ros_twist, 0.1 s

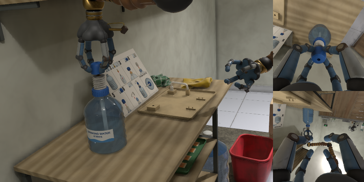R 323 -59 165, 28 96 3, -76 20 62, 60, tips 0 -40 179, 40 0 179, 0 39 179, -40 0 179. L 661 501 344, 11 1 -99, -93 34 -10, 47, tips 0 33 178, 32 0 178, 0 -33 178, -34 0 178. Camera -125 1329 615, 56 -76 -32, -82 -56 -10

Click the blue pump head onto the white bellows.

right_twist: {linear: {x: 0.000, y: 0.000, z: 0.000}, angular: {x: 0.00, y: 0.00, z: 0.00}}
right_gripper: {position: 0.060}
right_thumb: {thumb_x: 0.000, thumb_y: 0.000, thumb_z: 0.000}
right_index: {index_x: 0.000, index_y: 0.000, index_z: 0.000}
right_middle: {middle_x: 0.000, middle_y: 0.000, middle_z: 0.000}
right_ring: {ring_x: 0.000, ring_y: 0.000, ring_z: 0.000}
left_twist: {linear: {x: -0.001, y: -0.001, z: -0.026}, angular: {x: 0.00, y: 0.00, z: 0.00}}
left_gripper: {position: 0.032}
left_thumb: {thumb_x: 0.000, thumb_y: 0.000, thumb_z: 0.000}
left_index: {index_x: 0.000, index_y: 0.000, index_z: 0.000}
left_middle: {middle_x: 0.000, middle_y: 0.000, middle_z: 0.000}
left_ring: {ring_x: 0.000, ring_y: 0.000, ring_z: 0.000}
